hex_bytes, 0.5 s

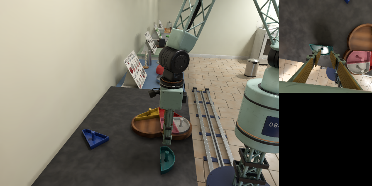R 125 520 698, 0 100 2, 10 -1 99, 44. Base. Camera 646, 1 42 91, 100 -1 0

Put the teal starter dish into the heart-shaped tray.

7C070B855800800800C3B800800800
